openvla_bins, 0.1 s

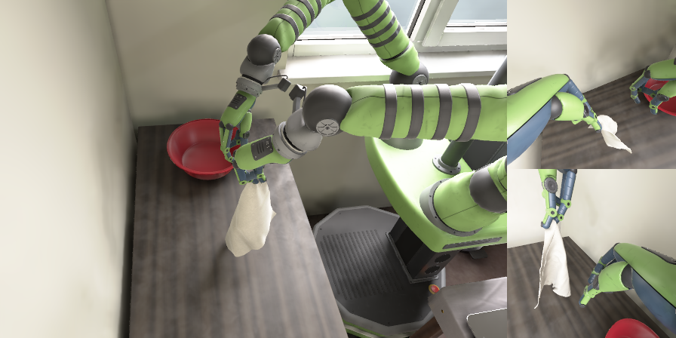R -32 -35 897, 5 83 55, -72 41 -56, 14, tips 17 20 147, 15 65 144, 6 33 79. L 8 20 749, 1 46 89, 98 -16 7, 0, tips 17 -30 146, 15 -44 145, 7 -37 70. Camera 1703, 7 -68 -73

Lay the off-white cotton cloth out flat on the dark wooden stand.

128 131 130 120 137 131 31 128 128 128 128 128 128 128 128 128 129 128 121 115 125 129 0 128 128 128 128 128 128 128 128 128
